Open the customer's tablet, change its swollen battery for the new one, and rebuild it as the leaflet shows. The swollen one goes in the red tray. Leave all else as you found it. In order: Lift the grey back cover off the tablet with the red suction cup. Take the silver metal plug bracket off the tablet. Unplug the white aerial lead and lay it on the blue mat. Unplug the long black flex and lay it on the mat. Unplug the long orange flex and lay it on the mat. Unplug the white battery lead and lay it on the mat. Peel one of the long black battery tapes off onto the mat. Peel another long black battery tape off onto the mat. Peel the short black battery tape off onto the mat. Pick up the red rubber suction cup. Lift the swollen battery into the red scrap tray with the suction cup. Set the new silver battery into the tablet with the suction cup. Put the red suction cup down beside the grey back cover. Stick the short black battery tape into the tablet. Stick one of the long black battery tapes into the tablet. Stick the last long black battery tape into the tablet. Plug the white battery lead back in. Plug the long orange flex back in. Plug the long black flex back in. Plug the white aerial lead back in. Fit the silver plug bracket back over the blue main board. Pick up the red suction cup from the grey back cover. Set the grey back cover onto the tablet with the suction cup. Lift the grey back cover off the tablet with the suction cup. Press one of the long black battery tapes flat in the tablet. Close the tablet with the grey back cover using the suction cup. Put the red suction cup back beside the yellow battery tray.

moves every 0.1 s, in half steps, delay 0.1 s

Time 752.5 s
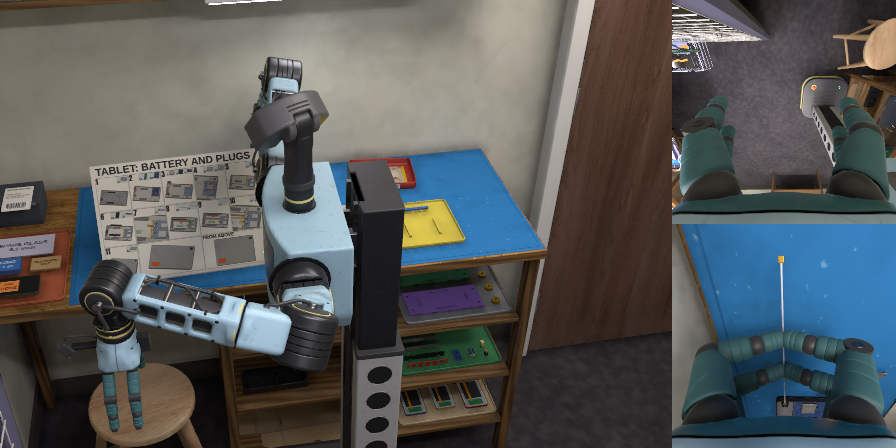C536 R452837778499600502525502403000t519495608i519504608m481504608r481495608e469730722 L421758488499600502484498599112t519566631i519434631m481434631r481566631e492724487

R425494475
R424496474
R424498474
R424498474
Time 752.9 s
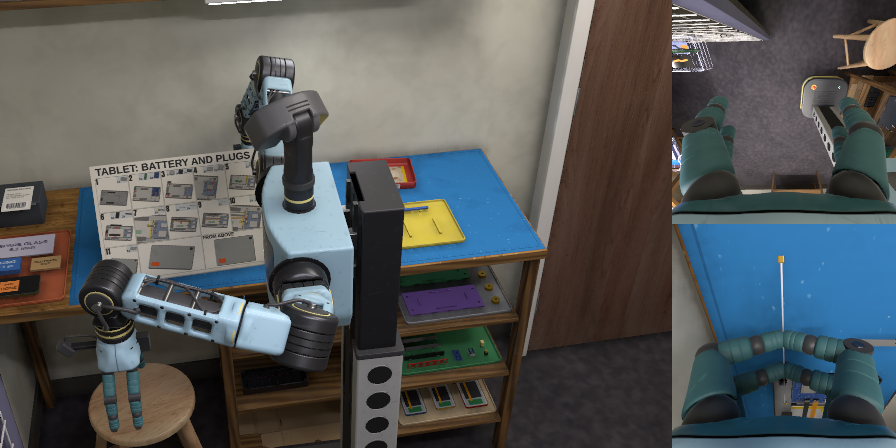C536 R439837774499600501525501403000t519495608i519504608m481504608r481495608e464729721 L421758488499600502484498599112t519566631i519434631m481434631r481566631e492724487

R424500474500502500500
R425500475
R425500475
R424498477
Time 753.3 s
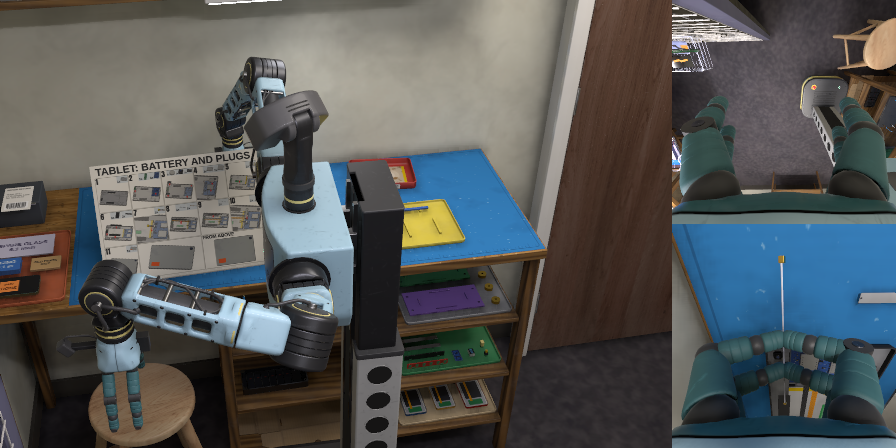C536 R427837770500600501524501403000t519495608i519504608m481504608r481495608e458730721 L421758488499600502484498599112t519566631i519434631m481434631r481566631e492724487

R423498476
R424498474
R424498474
R425498475
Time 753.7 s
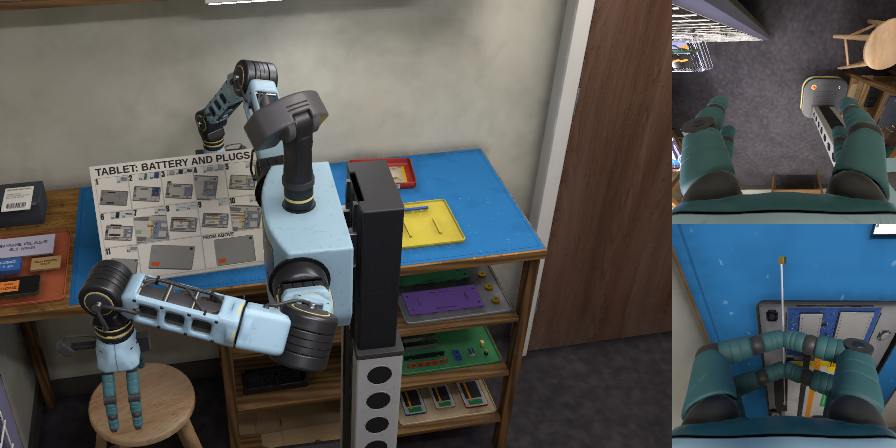C536 R412837766500600501524501403000t519495608i519504608m481504608r481496608e452732721 L421758488499600502484498599112t519566631i519434631m481434631r481566631e492724487

R425498475500502503500
R428502475
R434508477
R441514478
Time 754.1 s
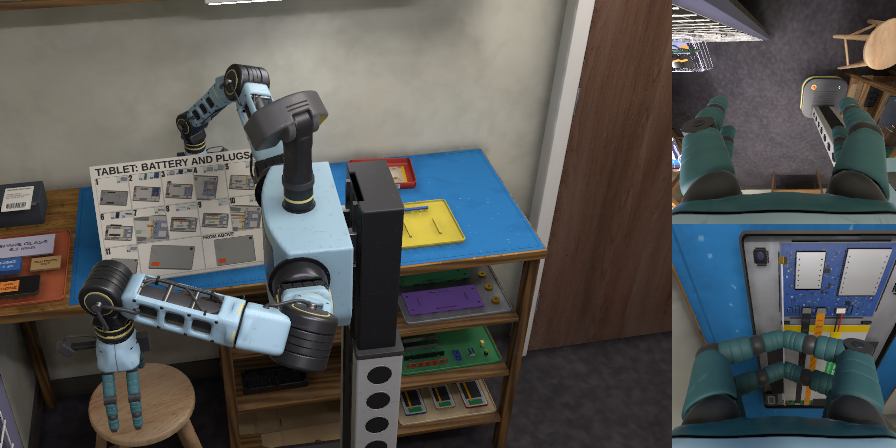C536 R401837762500600501523501403000t519495608i519504608m481504608r481496608e447735720 L421758488499600502484498599112t519566631i519434631m481434631r481566631e492725487

R451518482
R461520485
R477514490
hold
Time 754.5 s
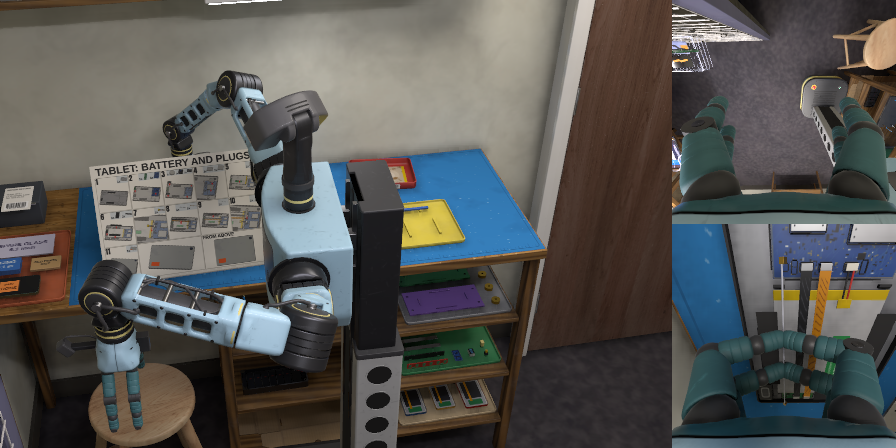C536 R394840760500600501523501403000t519495608i519504608m481504608r481496608e443739720 L421758488499600502484498599112t519566631i519434631m481434631r481566631e492725487

hold
hold
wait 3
R502500501
R504502501
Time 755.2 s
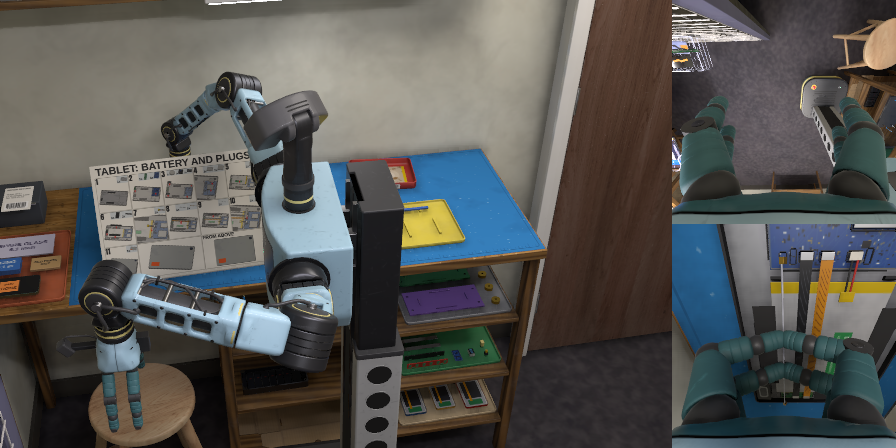C536 R394841760499600501523502403000t519495608i519504608m481504608r481496608e443740720 L421758488499600502484498599112t519566631i519434631m481434631r481566631e492725487

R504502501500502500500
R504502501
hold
hold
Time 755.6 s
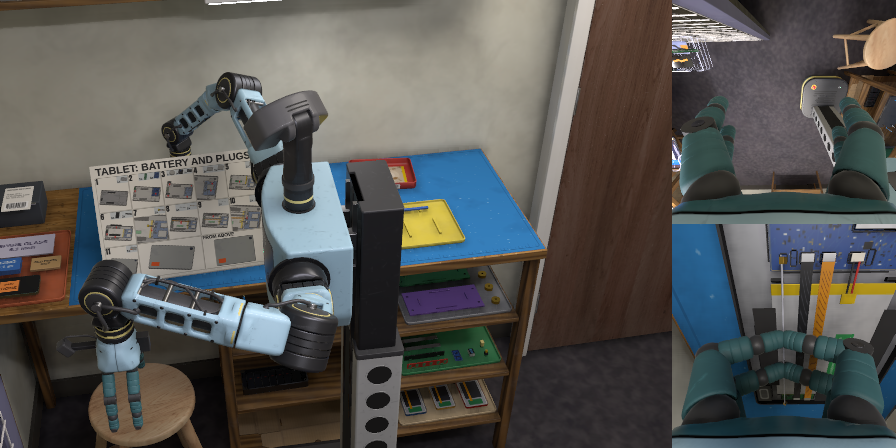C536 R394841760499600501522501402000t519495608i519504608m481504608r481496608e443740721 L421758488499600502484498599112t519566631i519434631m481434631r481566631e492725487

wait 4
R503500500
hold
R506500499
hold
hold
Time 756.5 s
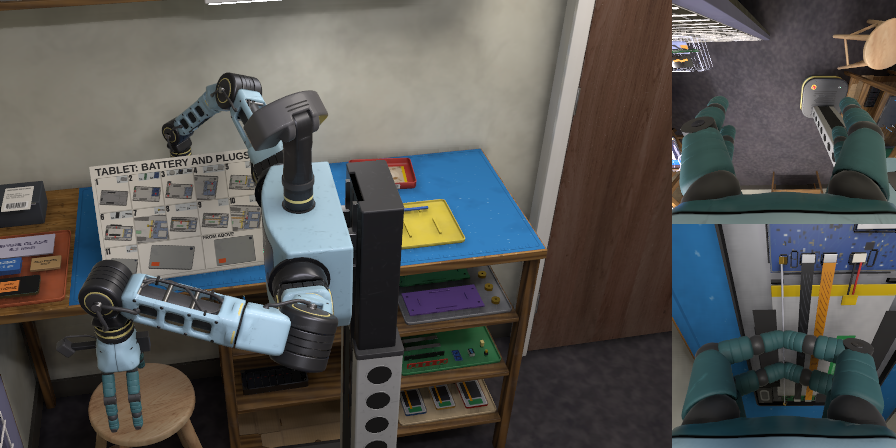C536 R394842760499600501522501402000t519495608i519504608m481504608r481496608e443740721 L421758488499600502484498599112t519566631i519434631m481434631r481566631e492725487

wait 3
R501500498
hold
R503502500
hold
R503502500
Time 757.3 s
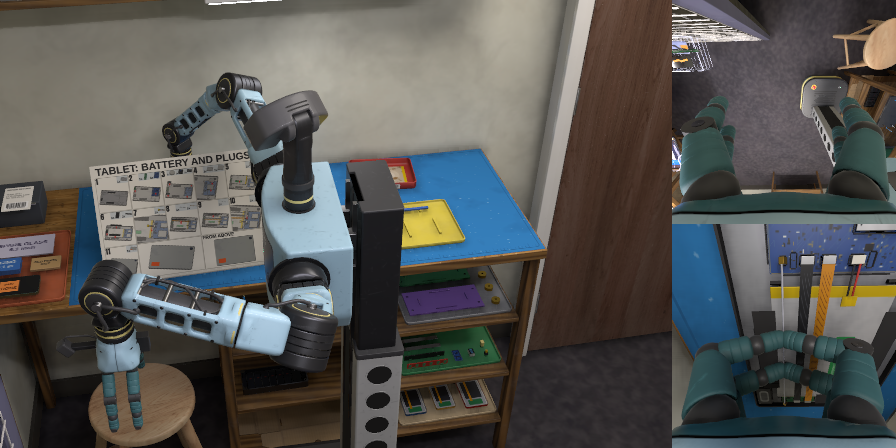C536 R394842760499600501522501402000t519495608i519504608m481504608r481496608e443740721 L421758488499600502484498599112t519566631i519434631m481434631r481566631e492725487

hold
hold
hold
hold
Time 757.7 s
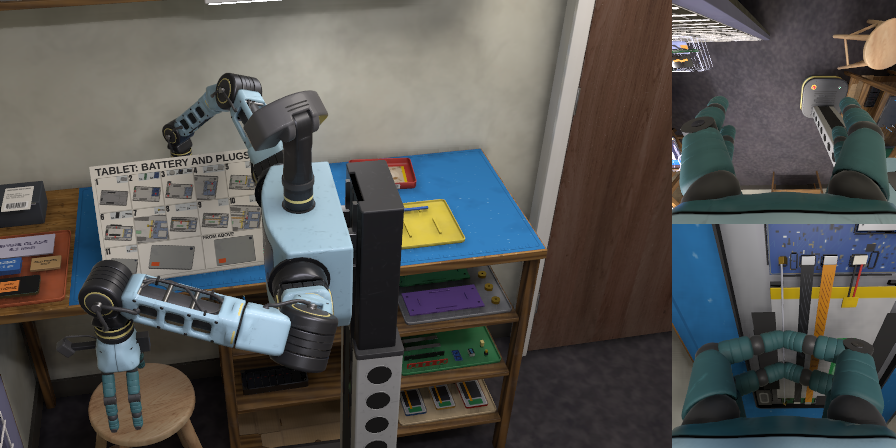C536 R394842760499600501522501402000t519495608i519504608m481504608r481496608e443740721 L421758488499600502484498599112t519566631i519434631m481434631r481566631e492725487

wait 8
R501500498
hold
hold
R501498498500500500500
R501500498
hold
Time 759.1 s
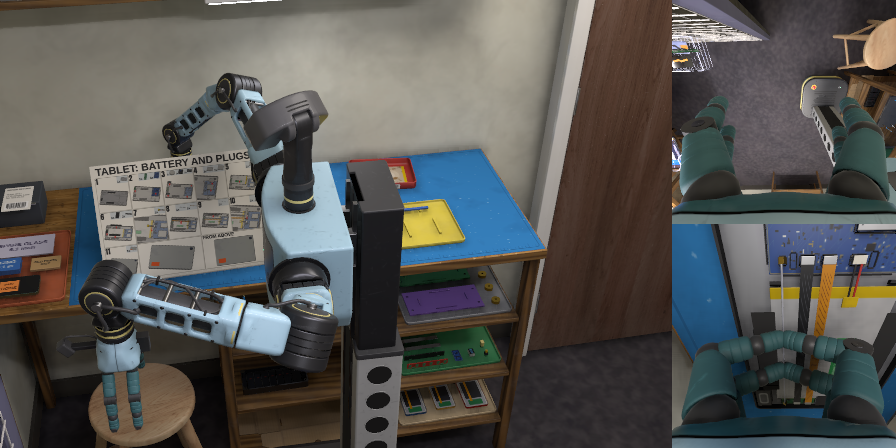C536 R394842760499600501522501402000t519495608i519504608m481504608r481496608e443741721 L421758488499600502484498599112t519566631i519434631m481434631r481566631e492725487

hold
R501500498
hold
hold
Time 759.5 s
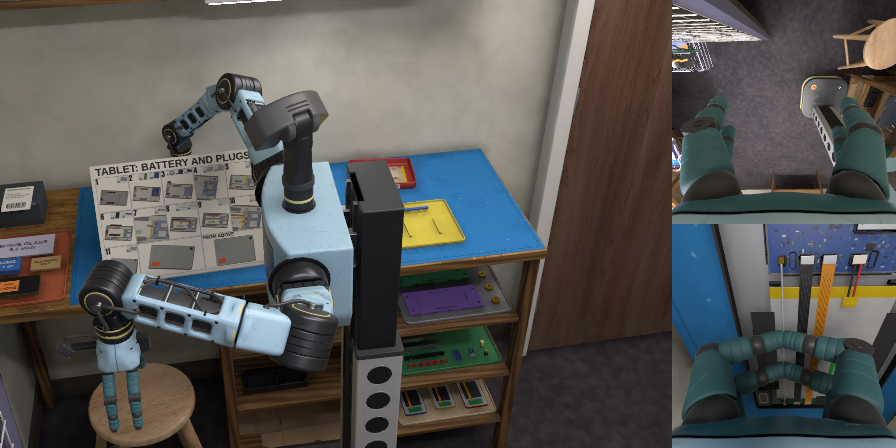C536 R394842760499600501522501402000t519495608i519504608m481504608r481496608e443741721 L421758488499600502484498599112t519566631i519434631m481434631r481566631e492725487

hold
hold
hold
hold
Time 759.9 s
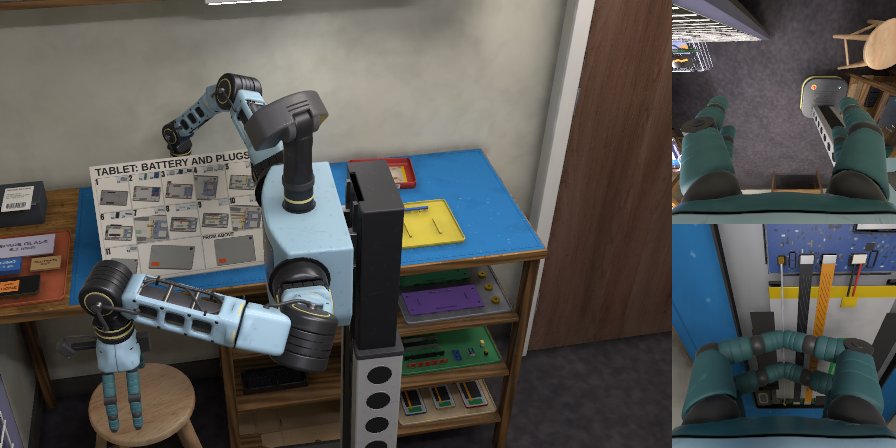C536 R394842760499600501522501402000t519495608i519504608m481504608r481496608e443741721 L421758488499600502484498599112t519566631i519434631m481434631r481566631e492725487

hold
R501500498
hold
R501502498
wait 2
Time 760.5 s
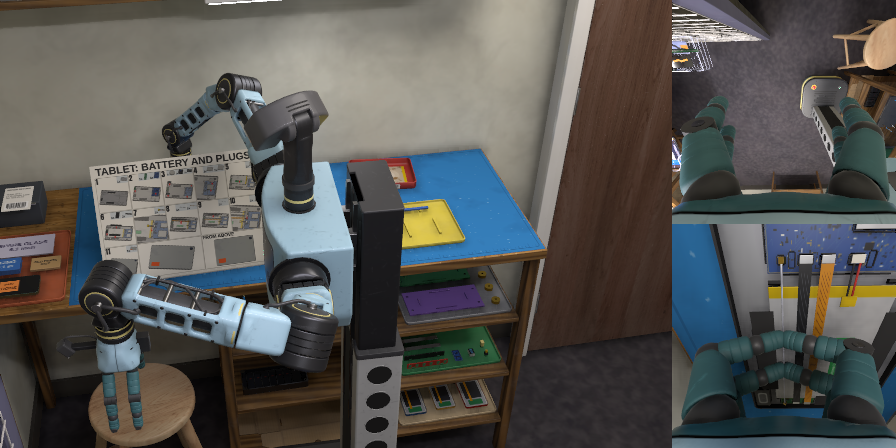C536 R394842760499600501522502402000t519495608i519504608m481504608r481495608e443741721 L421758488499600502484498599112t519566631i519434631m481434631r481566631e492725487

hold
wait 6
R503500500
hold
hold
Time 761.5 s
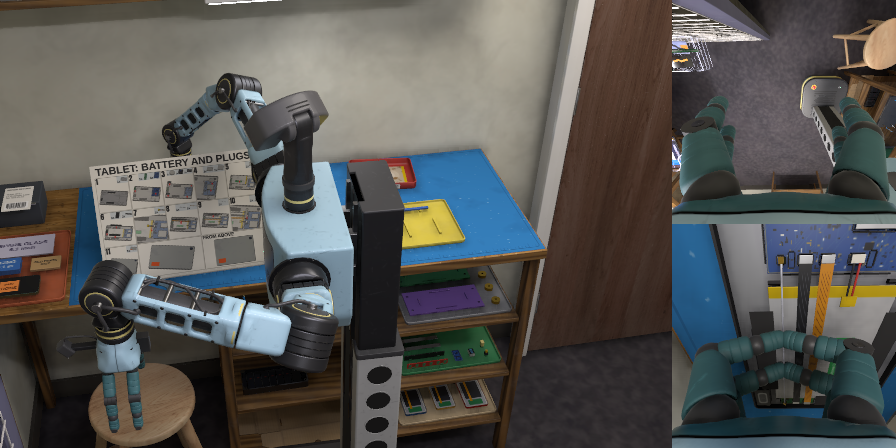C536 R394842760499600501522501402000t519495608i519504608m481504608r481495608e443740721 L421758488499600502484498599112t519566631i519434631m481434631r481566631e492725487

hold
R502500497
hold
hold
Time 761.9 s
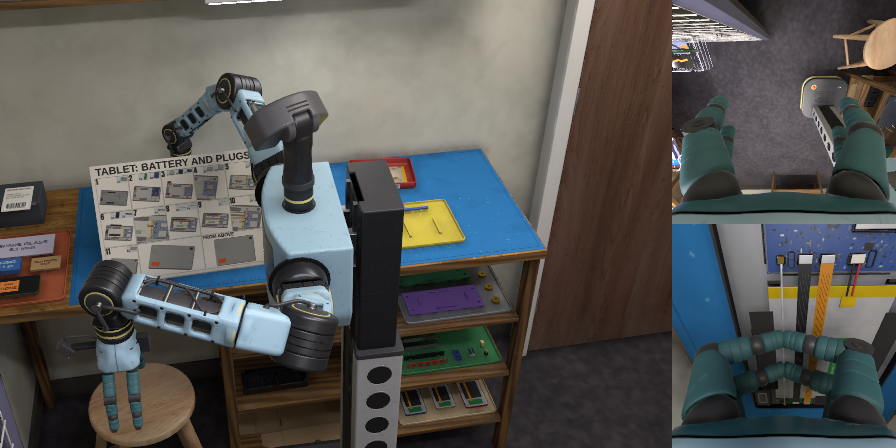C536 R394842759499600501522502402000t519495608i519504608m481504608r481495608e443740721 L421758488499600502484498599112t519566631i519434631m481434631r481566631e492725487

hold
hold
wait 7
R502500497
hold
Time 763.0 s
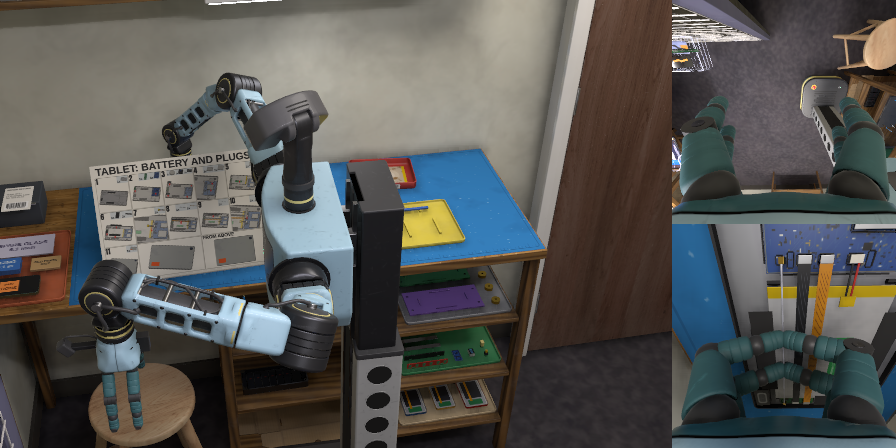C536 R394842759499600501522501402000t519495608i519504608m481504608r481495608e443740721 L421758488499600502484498599112t519566631i519434631m481434631r481566631e492725487

hold
R502500497
hold
hold
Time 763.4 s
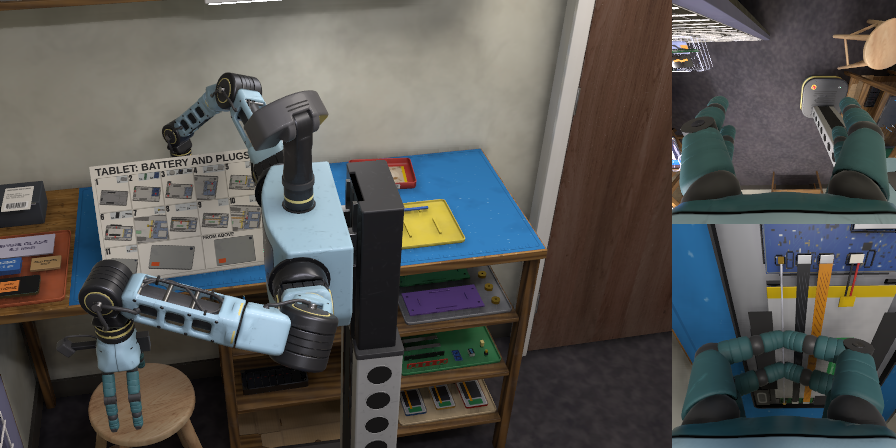C536 R394842759499600501522501402000t519495608i519504608m481504608r481495608e443740721 L421758488499600502484498599112t519566631i519434631m481434631r481566631e492725487

R502498497
R502500497
hold
hold
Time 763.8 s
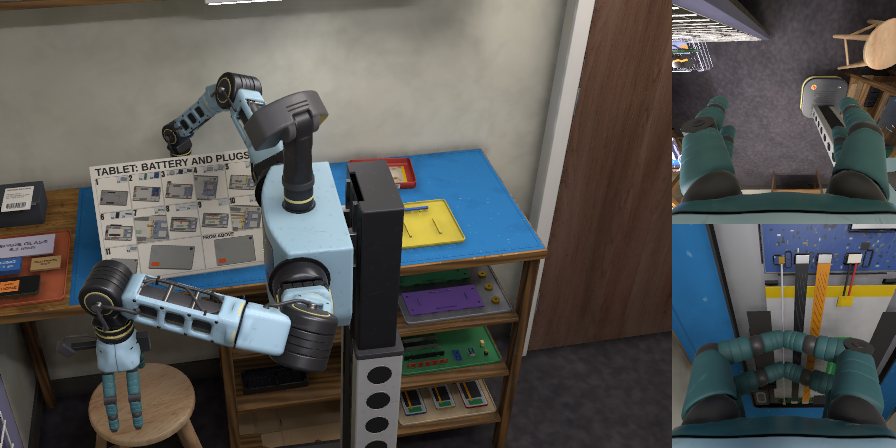C536 R394842759499600501522501402000t519495608i519504608m481504608r481495608e443740720 L421758488499600502484498599112t519566631i519434631m481434631r481566631e492725487

hold
R503498500
hold
hold
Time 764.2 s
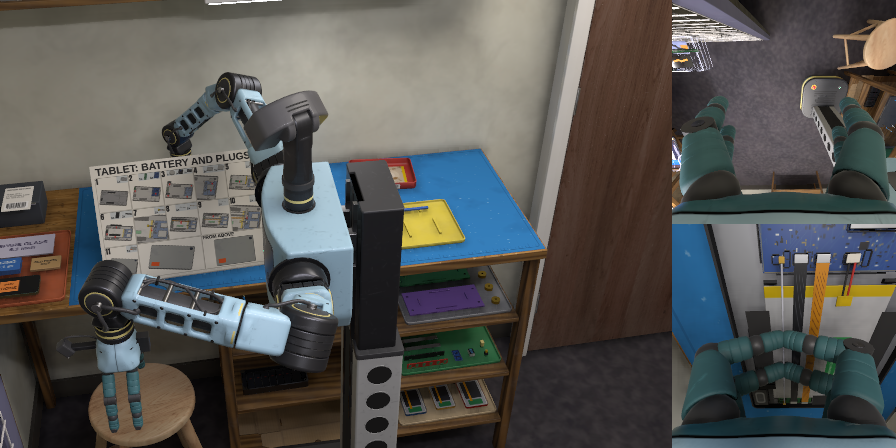C536 R394842759499600501522501402000t519495608i519504608m481504608r481495608e443740720 L421758488499600502484498599112t519566631i519434631m481434631r481566631e492725487

hold
R503496500
R502496501
R500496503
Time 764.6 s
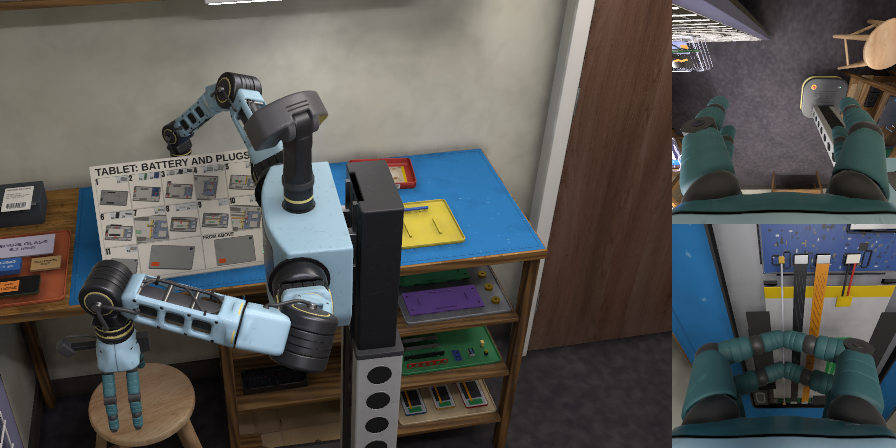C536 R395842759499600501522501402000t519495608i519504608m481504608r481495608e443740720 L421758488499600502484498599112t519566631i519434631m481434631r481566631e492725487

R501498506
hold
hold
R502498501
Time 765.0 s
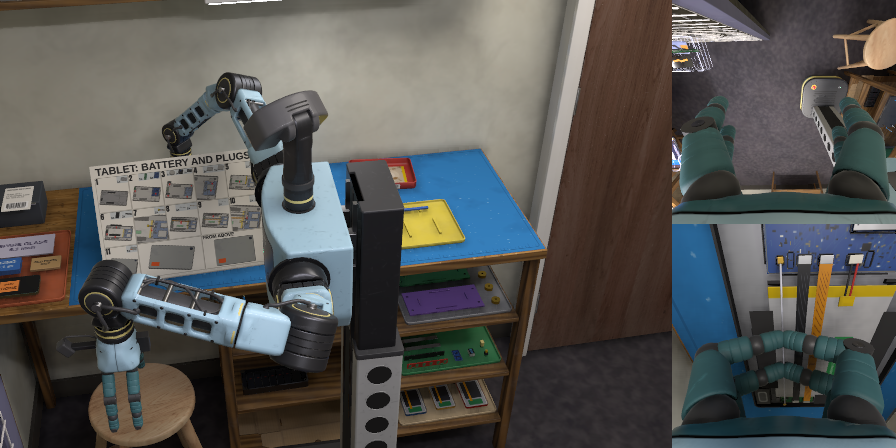C536 R394842760499600501522501402000t519495608i519504608m481504608r481495608e443740721 L421758488499600502484498599112t519566631i519434631m481434631r481566631e492725487

hold
hold
hold
R501500498
hold
